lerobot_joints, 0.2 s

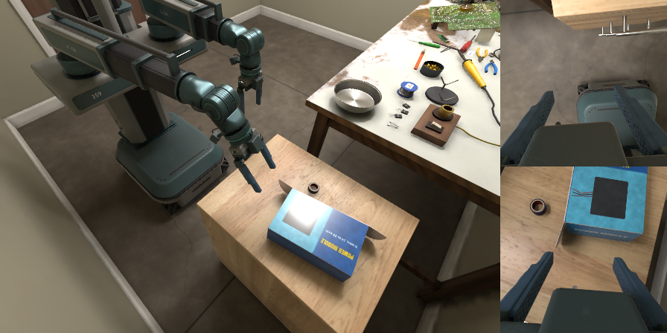R joints -8 101 106 3 -60 -6, 768 -55 130, 49 12 -87, 23 -97 0, 80. L joints 0 31 31 0 -90 0, 513 168 98, 0 0 -100, 0 -100 0, 80. Torso joints 447. Camera 991 -359 674, -41 44 -80, 74 67 0
{"right_j1.pos": -8.2, "right_j2.pos": 100.9, "right_j3.pos": 106.4, "right_j4.pos": 3.1, "right_j5.pos": -60.1, "right_j6.pos": -6.1, "right_grip.pos": 100, "left_j1.pos": -0.2, "left_j2.pos": 31.2, "left_j3.pos": 31.2, "left_j4.pos": 0.0, "left_j5.pos": -90.0, "left_j6.pos": 0.2, "left_grip.pos": 100, "t1.pos": 447.3}

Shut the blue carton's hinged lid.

{"done": true}
